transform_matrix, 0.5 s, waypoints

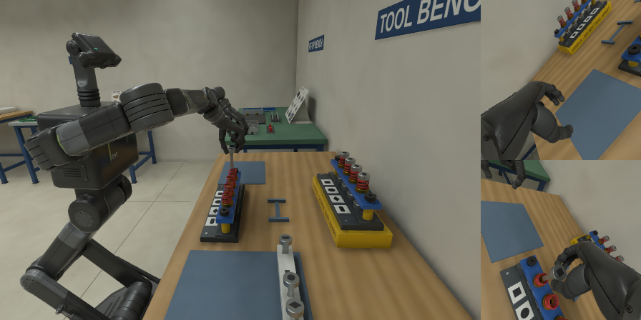R 469 94 1049, -1 0 -100, 83 56 -1, 25, tips 16 26 124, 25 66 126, 6 65 125, -10 43 56, -22 41 51. L 456 417 1022, 0 0 -100, -96 29 0, 50, tips 15 -14 124, 24 -80 125, 6 -80 125, -10 -40 66, -21 -39 60. Base. Camera 591 -853 1359, -9 93 -35, 100 8 -4
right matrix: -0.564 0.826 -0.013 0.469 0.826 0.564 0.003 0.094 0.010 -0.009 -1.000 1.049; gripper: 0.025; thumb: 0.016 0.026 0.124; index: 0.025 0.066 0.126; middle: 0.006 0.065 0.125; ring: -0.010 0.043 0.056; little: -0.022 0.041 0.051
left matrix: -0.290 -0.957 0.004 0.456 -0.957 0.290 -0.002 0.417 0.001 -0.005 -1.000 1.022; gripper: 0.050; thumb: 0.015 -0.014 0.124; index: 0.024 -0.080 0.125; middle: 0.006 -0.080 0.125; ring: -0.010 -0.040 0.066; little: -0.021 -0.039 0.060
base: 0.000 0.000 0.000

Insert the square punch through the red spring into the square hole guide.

right matrix: -0.564 0.826 -0.005 0.470 0.826 0.564 0.002 0.094 0.004 -0.004 -1.000 1.030; gripper: 0.010; thumb: 0.019 0.054 0.114; index: 0.022 0.050 0.121; middle: 0.005 0.052 0.120; little: -0.021 0.041 0.051
left matrix: -0.290 -0.957 0.006 0.456 -0.957 0.290 -0.002 0.418 0.000 -0.006 -1.000 1.022; little: -0.022 -0.039 0.060
